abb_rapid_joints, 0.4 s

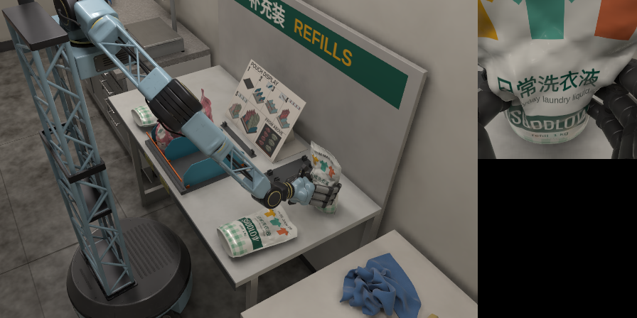R joints 86 102 34 66 79 39 -77, 610 -638 120, 94 -8 -32, -7 -100 3, 81, tips 0 -57 176, 30 50 178, 0 47 179, -30 44 178. Torso joints 922. Camera -361 -1431 1301, 44 61 -66, 81 -59 0
MoveAbsJ [86.4,101.9,33.9,66.2,78.8,39.0,-77.0], vmax, fine, tool0;
g_MoveTo 80.9;
Set_thumb [0.0,-57.4,175.9];
Set_index [30.3,50.3,178.5];
Set_middle [0.0,46.8,178.5];
Set_ring [-30.3,43.7,178.3];
Set_torso [922.0];

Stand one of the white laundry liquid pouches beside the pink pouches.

MoveAbsJ [87.8,104.3,34.4,64.5,77.5,43.8,-77.6], vmax, fine, tool0;
g_MoveTo 63.8;
Set_thumb [0.0,-46.2,175.9];
Set_index [30.3,45.9,178.1];
Set_middle [0.0,39.5,177.6];
Set_ring [-30.3,36.7,177.4];
